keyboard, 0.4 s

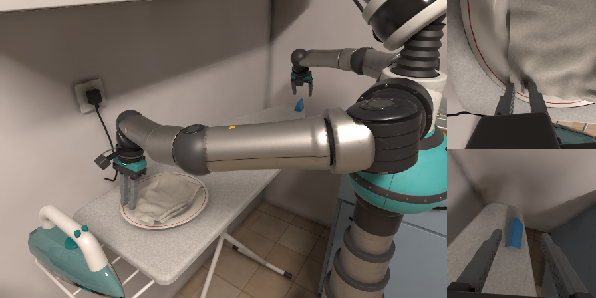R 353 465 1314, 26 82 51, 90 -1 -44, 60. L -272 523 629, -18 98 -11, 86 10 -49, 20. Camera 1435, -1 50 87, 100 3 0

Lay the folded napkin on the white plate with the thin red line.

L> x7
